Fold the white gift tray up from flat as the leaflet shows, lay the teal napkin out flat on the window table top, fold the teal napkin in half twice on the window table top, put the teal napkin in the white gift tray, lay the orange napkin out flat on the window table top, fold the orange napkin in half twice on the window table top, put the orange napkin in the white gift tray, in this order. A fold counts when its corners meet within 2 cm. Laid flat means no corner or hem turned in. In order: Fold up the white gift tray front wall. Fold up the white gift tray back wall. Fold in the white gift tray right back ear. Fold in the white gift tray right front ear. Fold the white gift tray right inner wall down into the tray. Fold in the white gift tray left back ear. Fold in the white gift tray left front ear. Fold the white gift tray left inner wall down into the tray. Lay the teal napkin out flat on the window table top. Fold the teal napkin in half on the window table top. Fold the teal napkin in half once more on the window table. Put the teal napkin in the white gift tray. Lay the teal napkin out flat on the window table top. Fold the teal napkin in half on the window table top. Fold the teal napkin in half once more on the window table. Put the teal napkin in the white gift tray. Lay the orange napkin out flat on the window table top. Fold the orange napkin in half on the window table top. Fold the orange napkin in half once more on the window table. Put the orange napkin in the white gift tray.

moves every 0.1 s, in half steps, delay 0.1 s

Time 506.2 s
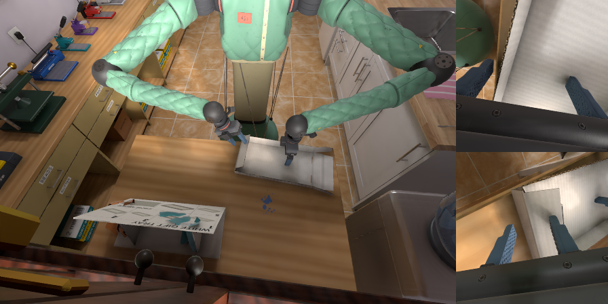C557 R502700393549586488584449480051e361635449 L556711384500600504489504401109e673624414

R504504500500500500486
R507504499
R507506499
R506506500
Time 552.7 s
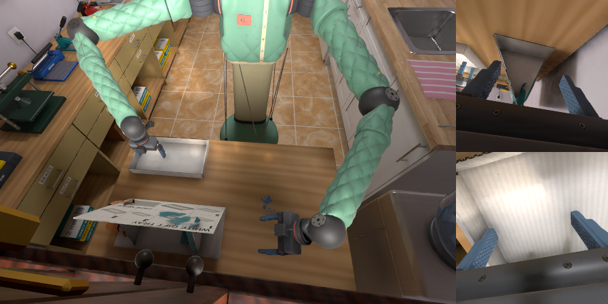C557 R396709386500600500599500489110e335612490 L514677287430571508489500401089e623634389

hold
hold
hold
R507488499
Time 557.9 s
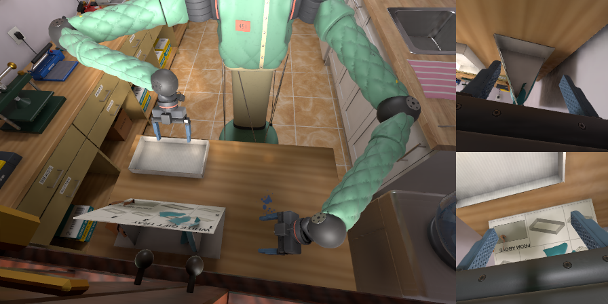C557 R437660371496591458599500489110e335601465 L514676287430571508489500401089e636635379

L506496533 B516500501
L507496531e507502503 B515500500
L506496528 B514500500
L504496527 B512500500
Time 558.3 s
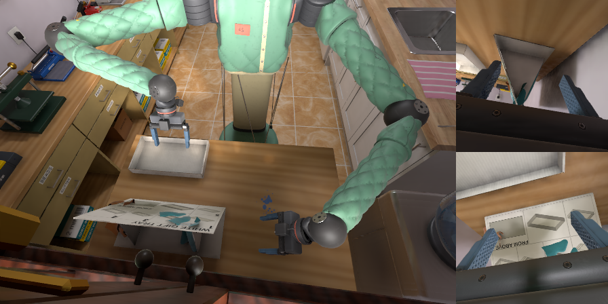C557 R437660365496591458599500489110e334602459 L515676287430571508489500401089e641636375

L504496523 B511500500
L504496521 B510500500
L506496517 B508500500
L503500514 B506500500
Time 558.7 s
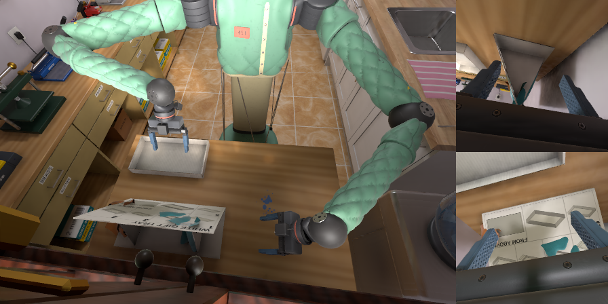C557 R436660360496591458599500489110e334602454 L515676287430571508489500401089e644635372

L502498512 B504500500
B502500500
hold
hold
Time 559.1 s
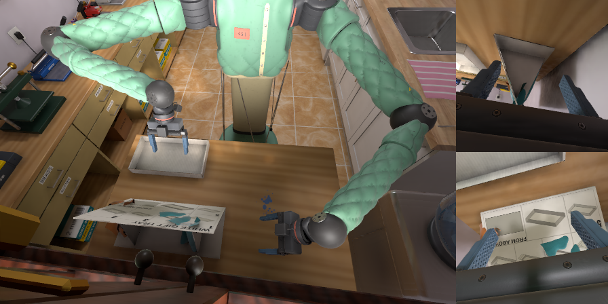C557 R436660359496591458599500489110e334602452 L514676287430571508489500401089e645636371

hold
hold
L493500501501500507496
L481502503502500516489
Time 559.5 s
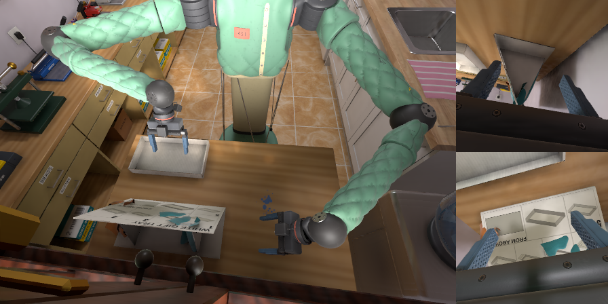C557 R436660359496591458599500489110e334602452 L514676287429570508489500401089e645636371

L468506504503500525500
L462506504502500531486
L460508503504500534500
L460508503503500536494
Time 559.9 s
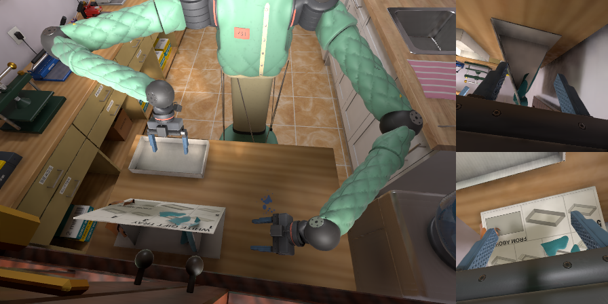C557 R436660359496591458599500489110e334602452 L507678288418556510489500401071e642645372

L460508503503500536500e454572512
L462510504504500534493
L460508503505498535500
L462510504505498535495
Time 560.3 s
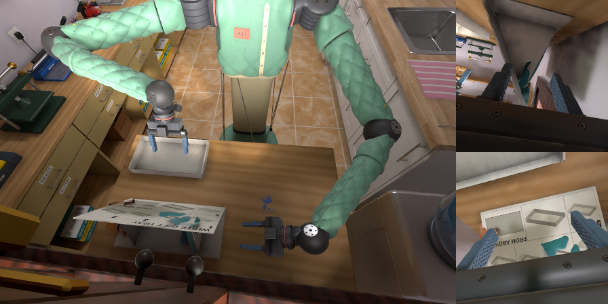C557 R436660359496591458599500489110e334602452 L498681288406533511488500401058e635659376

L467510502504500532500
L471508503503500529497e438558514
L475504503501498524500
L482502501501498518500
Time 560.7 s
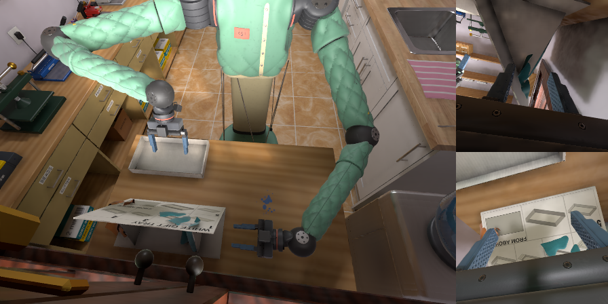C557 R436660359496591458599500489110e334602452 L491683288401511512489501401050e625673380

L490498503500500511500
L499498502500500504500
hold
hold
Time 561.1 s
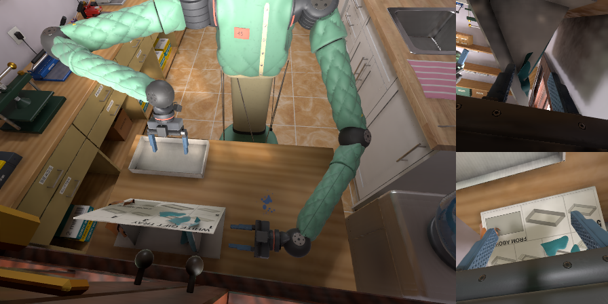C557 R436660359496591458599500489110e334602452 L489684288401505511489501401050e620678382

L486494503500500500497
L467492506500500500492
L448490511e457498483
L439492512500500500494
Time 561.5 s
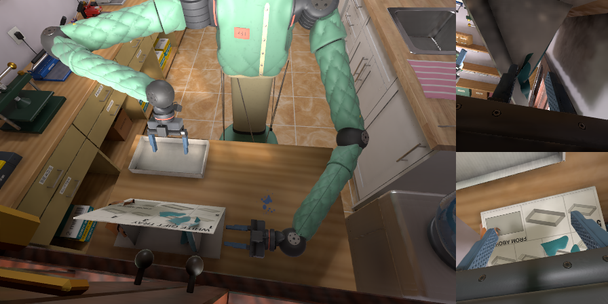C557 R436660359496591458599500489110e334602452 L484683288401505511489501401042e618679381

L432490513
L436492513e444498484
L449490509
L467492506
